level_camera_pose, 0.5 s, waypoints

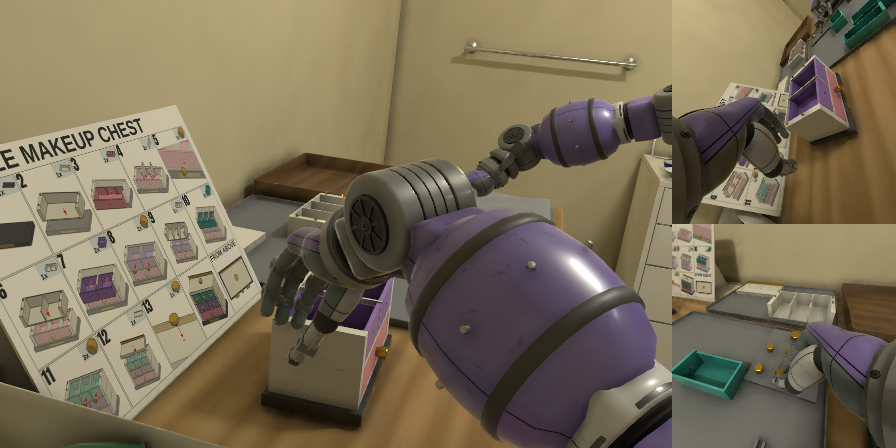R 242 395 1165, -13 84 -53, -96 3 28, 2, tips 19 34 124, 16 57 125, 6 45 62, -10 43 56. L -11 299 562, -36 92 12, 15 19 -97, 36, tips 15 -21 124, 21 -73 125, 4 -72 125, -13 -72 121. Base. Camera 426, 3 32 95, 100 -9 0
R560599541487584447404503528002t500500500i500500500m500500500r500500500 L497575391464592512515519403036t500500500i500500500m500500500r500500500 B500500500

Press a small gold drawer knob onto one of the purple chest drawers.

R561593541487584447404503528000t500516495i503484494m500499501r500499501 Lt500501500
